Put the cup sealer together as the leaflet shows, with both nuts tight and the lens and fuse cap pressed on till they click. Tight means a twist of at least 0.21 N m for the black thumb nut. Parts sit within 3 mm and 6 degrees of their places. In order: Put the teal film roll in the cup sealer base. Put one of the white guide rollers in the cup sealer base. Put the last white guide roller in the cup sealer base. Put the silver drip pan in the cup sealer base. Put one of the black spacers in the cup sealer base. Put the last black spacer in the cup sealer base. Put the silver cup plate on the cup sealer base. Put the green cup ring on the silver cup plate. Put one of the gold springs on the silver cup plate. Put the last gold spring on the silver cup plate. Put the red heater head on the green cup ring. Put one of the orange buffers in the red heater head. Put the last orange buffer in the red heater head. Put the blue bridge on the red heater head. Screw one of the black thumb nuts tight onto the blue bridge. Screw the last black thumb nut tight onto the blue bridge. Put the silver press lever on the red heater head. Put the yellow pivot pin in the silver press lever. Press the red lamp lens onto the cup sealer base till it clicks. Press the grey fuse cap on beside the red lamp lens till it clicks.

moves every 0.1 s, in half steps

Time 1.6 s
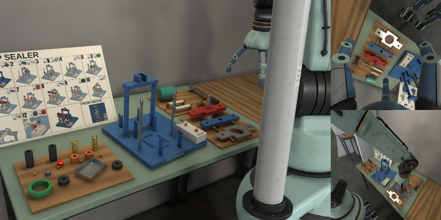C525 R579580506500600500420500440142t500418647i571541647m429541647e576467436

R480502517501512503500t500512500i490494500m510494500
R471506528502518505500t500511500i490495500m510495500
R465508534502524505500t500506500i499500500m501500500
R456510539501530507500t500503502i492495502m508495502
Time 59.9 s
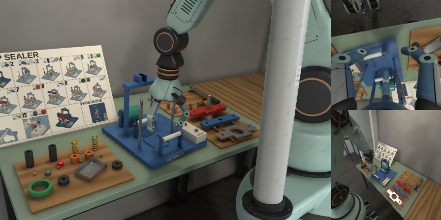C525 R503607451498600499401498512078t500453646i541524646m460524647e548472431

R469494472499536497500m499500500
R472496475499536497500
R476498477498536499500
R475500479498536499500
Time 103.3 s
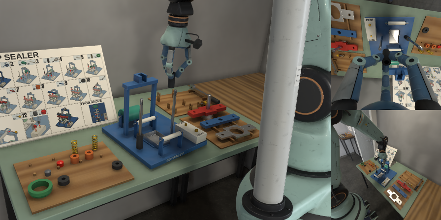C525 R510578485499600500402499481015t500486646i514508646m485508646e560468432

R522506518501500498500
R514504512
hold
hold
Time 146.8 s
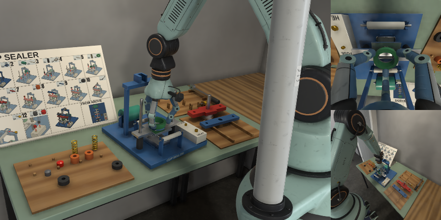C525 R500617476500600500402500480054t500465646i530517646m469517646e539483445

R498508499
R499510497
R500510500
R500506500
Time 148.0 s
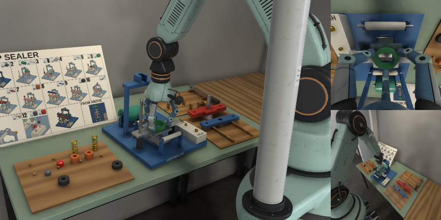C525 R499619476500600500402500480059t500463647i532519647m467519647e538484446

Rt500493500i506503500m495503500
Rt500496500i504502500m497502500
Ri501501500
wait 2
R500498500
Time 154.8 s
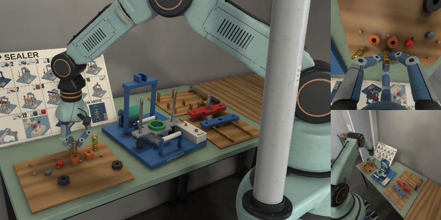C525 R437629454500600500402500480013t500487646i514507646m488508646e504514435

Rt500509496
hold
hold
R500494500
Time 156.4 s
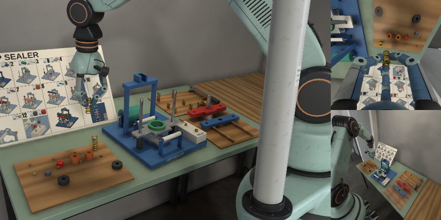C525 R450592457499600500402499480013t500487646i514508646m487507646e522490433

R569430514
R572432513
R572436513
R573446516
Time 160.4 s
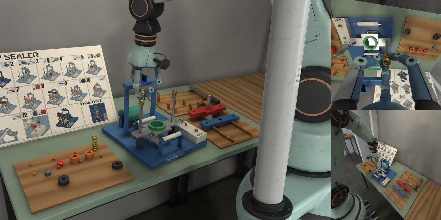C525 R487589464500600500402500480012t500487646i514508646m488506646e547473431

hold
hold
Ri490491494
hold
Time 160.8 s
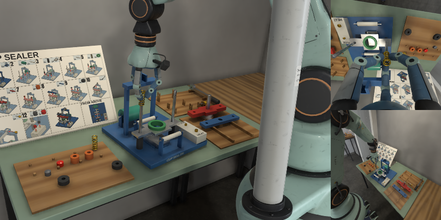C525 R487589464500600500402500480012t500488646i514508646m488506646e547473431

R501500498
R501498498
hold
R499496497m510497496
hold
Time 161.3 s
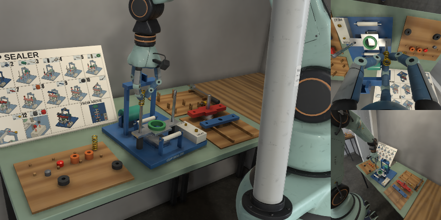C525 R487589464500600500402500480012t500487646i514508646m488506646e547473431

R501496498
R501496498
R501496498
hold
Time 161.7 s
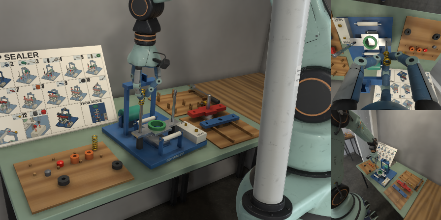C525 R487588464500600500402500480012t500487646i515507646m489507646e548472431

hold
hold
R502498501
R501500503
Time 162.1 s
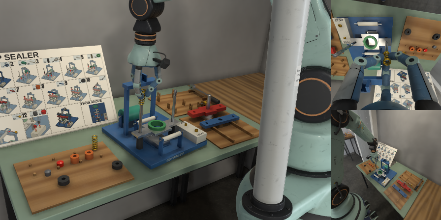C525 R487588465500600500402500480012t500487646i515507646m489507646e548472431

hold
Rt501507497i490494495m506497497
Rt501506497i491495495m504498498
Rt501506497
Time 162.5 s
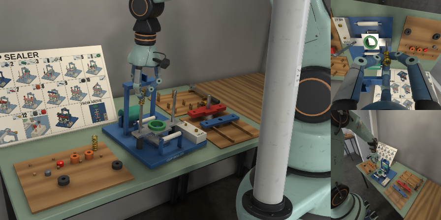C525 R487588465500600500402500480013t500487646i515507646m489507646e548473431

Rt501506497i490495495m504497498
Rt501506497m504497498
hold
R500500500498500499500
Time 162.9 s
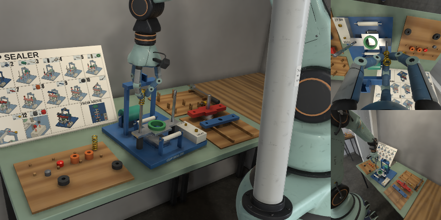C525 R487588465500600500402500480013t500488646i515508646m488507646e548473431

hold
R499498502496500498500
R499498502494500499500
hold
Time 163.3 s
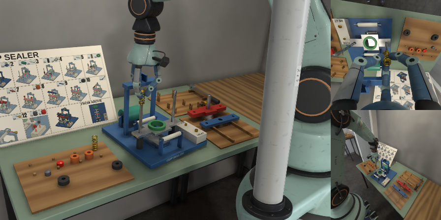C525 R487588465501600497402500480013t500488646i515508646m488507646e547473432

R500502500496500498500
R500502500
R500504500
R500504500
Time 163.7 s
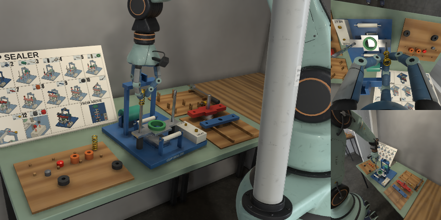C525 R487588465502600496402501480013t500488646i515508646m488507646e546474433

R500504500
Rt501506497i489493494
R500504500t501507497i488493494m506497497
R500506500t501507496i488492493m507496496
Rt501508496m508496496
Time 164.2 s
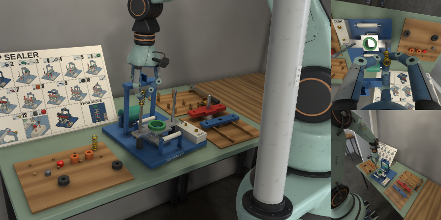C525 R487589465501600496402501480012t500488646i515508646m488507646e546474433

Rt501507497i489493495m506497498
Rt501505498i491495496m504498499
Rm504498498
Rt501505497i490494494
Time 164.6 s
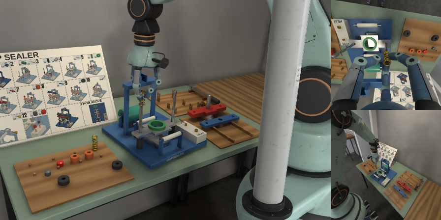C525 R487589465502600496402501480013t500487646i515508646m488507647e546474433

Rt501506497
R500504500
R501510498
R501516498
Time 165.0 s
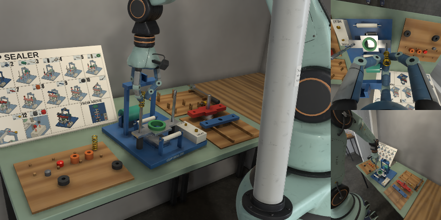C525 R487591465502600496402501480013t500487646i514508646m487507646e545474433

R500520500
R500522500
R498524499
R500528500
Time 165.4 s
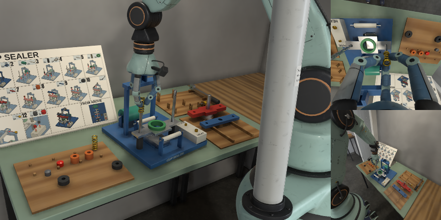C525 R487596465502600496402501480013t500487646i514508646m487507646e543476435

R501530503
R501534503
R499538502
R500540500
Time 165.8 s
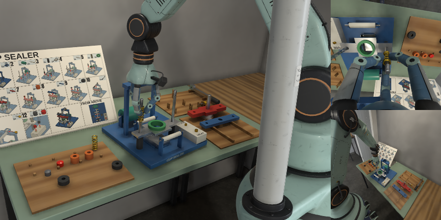C525 R487604465502600496402501480013t500487646i514508646m487507646e539479437

R500538500t501505498i491493495m506499498
R500536500
R500532500
R502524501
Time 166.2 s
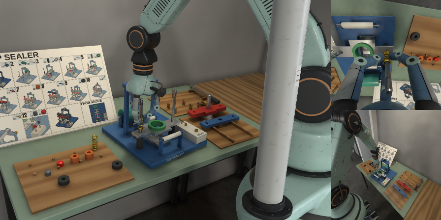C525 R487611465502600496402501480013t500487646i515507646m488507646e535482440

R502516501
hold
R500502500
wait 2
Rt500503499i495497498m503499499
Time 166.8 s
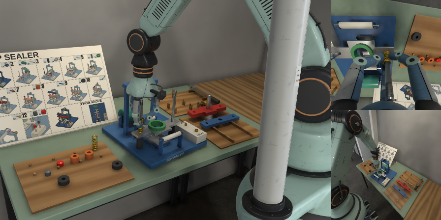C525 R487613465502600496402501480013t500488646i515508646m488508647e534483440

Rt500500499i499500500m501500500
Rt500498500i502501500m498501500
Rt500496500i503502500m496502500
Rt500490500i507504499m491505499
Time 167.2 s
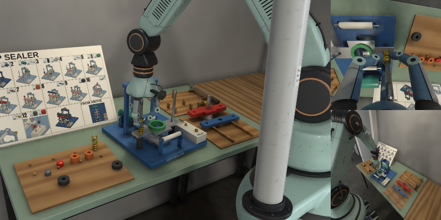C525 R487613465502600496402501480019t500484646i517509646m486509647e534483440

Ri507505500m493504500
Ri503502500
hold
R500498500m499500500
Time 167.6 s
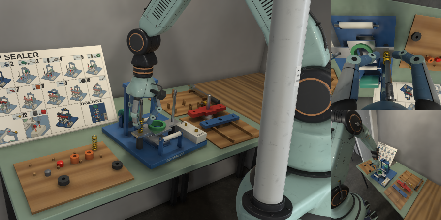C525 R487613465502600496402501480032t500476646i522512646m480512647e534483440

R500492500
R500484500
R500478500
R500468500
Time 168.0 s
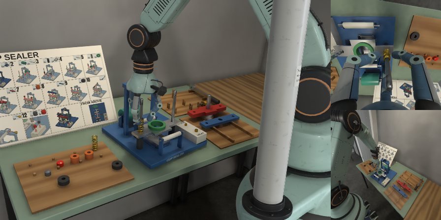C525 R487609465501600496402501480032t500476646i521512646m479512646e536482439

R500452500502500501500
R501440498504500502500
R500436496
R499438497504500502500
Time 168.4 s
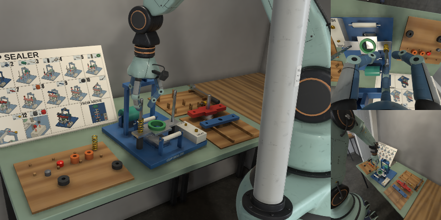C525 R487596465500600498402500480032t500476646i521512646m479512646e543476435

R498444499
R498454499503500499500
R498466499
R498480499
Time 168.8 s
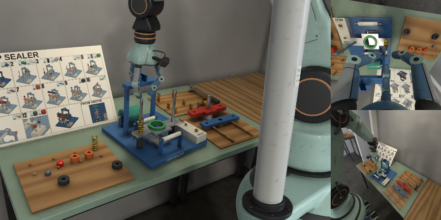C525 R487587464500600500402500480032t500476646i521512646m479512646e548472431

R500492500500500500500
hold
R500500500
hold
R491500500
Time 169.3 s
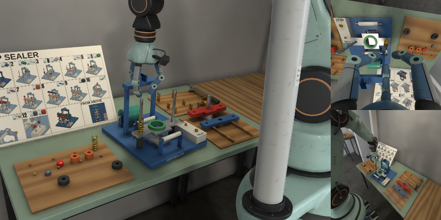C525 R487586464500600500402500480032t500476646i521512646m479512646e548472431

R476502499
R456504499
R439506497
R428510498
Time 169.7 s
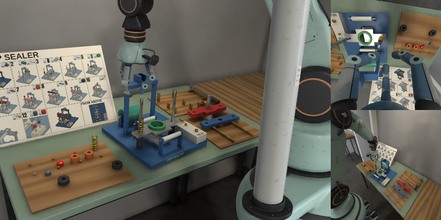C525 R478587464500600500402500480032t500476646i521512646m479512646e542475432

R423518498
R427530500
R435540497
R442550496
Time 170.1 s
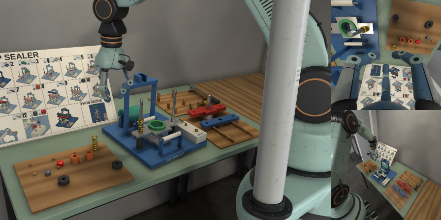C525 R462593464501600500402501480032t500476646i521512646m479512646e530484435

R451560496501500503500
R459570498
R465576498
R474572498
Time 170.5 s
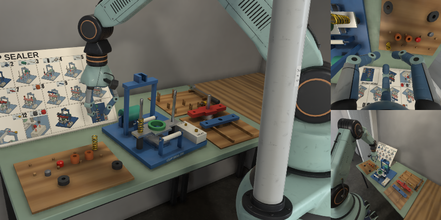C525 R453607463500600500402500480032t500476646i521512646m479512646e519495438

R483568498
R492556498
R498544499
R500526500
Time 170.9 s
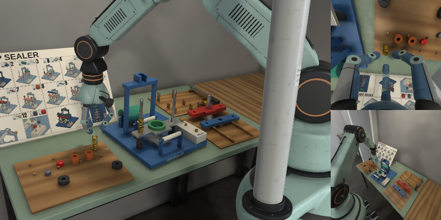C525 R450620463500600500402500480032t500476646i521512646m479512646e513502439

R500510500
hold
R500500500
hold
R500504500
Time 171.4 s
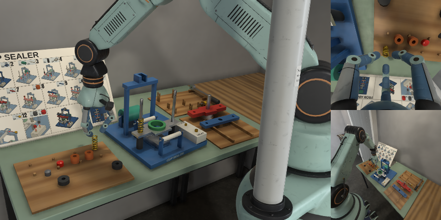C525 R450621463500600500402500480032t500476646i521512646m479512646e513503440

R500508500
R499516502
R499522502
R500526500
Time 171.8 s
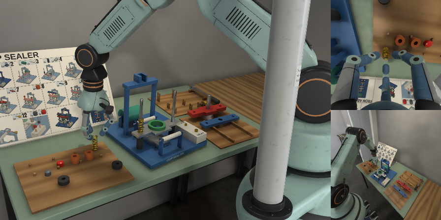C525 R450625463500600500402500480032t500476646i521512646m479512646e512505440

R500526500
R499520502
R499516502
R500510500
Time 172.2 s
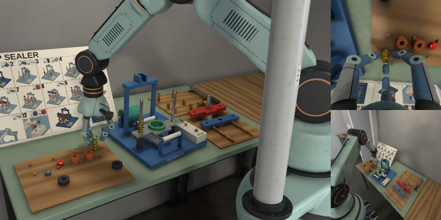C525 R450629463500600500402500480032t500476646i521512646m479512646e510507441

hold
hold
hold
Rt500504500i496498500m504497500
hold
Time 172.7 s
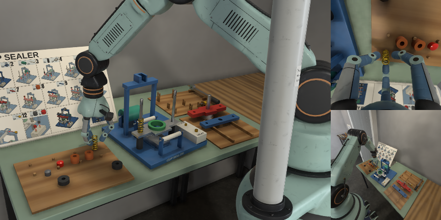C525 R450629463500600500402500480029t500478646i520511646m481511647e510508441

Rt500504500
Rt500504500i496498500m504498500
Rt500504500i496498500m504498500
Rt500504500m504498500
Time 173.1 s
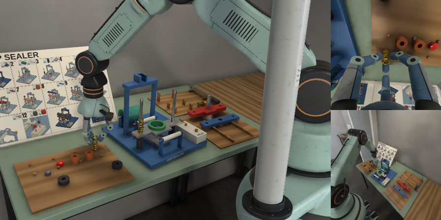C525 R450629463500600500402500480018t500483646i515509646m485508647e510508441

Rt500504500i496498500m504498500
Rt500504500i496498500m504498500
Rt500500499i499500500m501499500
Rt500503498i496497497m505497497
Rt500506497i492495495m509495495
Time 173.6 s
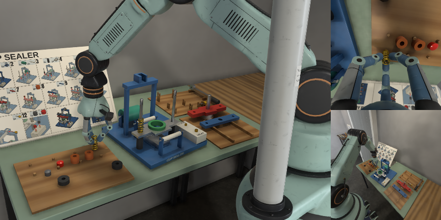C525 R450629463500600500402500480015t500484646i514508647m487507647e510508441

Rt500509496i490494494m511494493
Rm510494494
R500498500
R500492500
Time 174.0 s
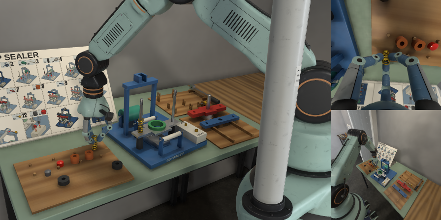C525 R450629463500600500402500480013t500485646i513507646m489507646e510508441

R500486500m509494495
R500480500
R503470499
R503454499
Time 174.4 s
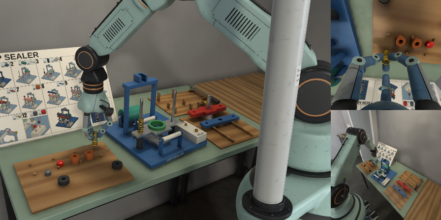C525 R450625463500600500402500480013t500485646i513507646m489507646e512505440

R502436496
R504422493
R511416492
R521416494
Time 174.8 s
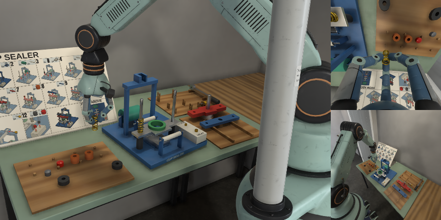C525 R452609462499600500402499480013t500485646i513507646m489507646e518495437

R531414500
R543418503
R553420506i491494495m508493495
R561428508
